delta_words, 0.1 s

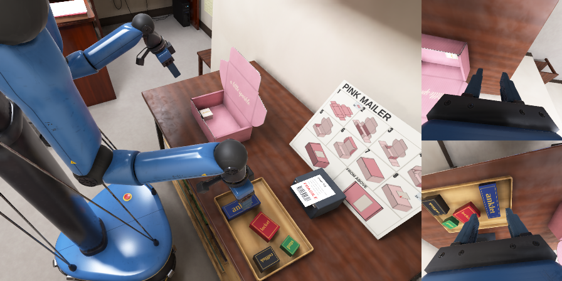R 105 658 360, 21 97 11, -47 0 88, 61. L -131 606 897, 38 91 18, -43 0 91, 40. Base. Camera 764, 2 76 65, 100 -3 0

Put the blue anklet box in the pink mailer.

R right 4 down 16 tipaway 0 L right 0 tipaway 0 B500500500
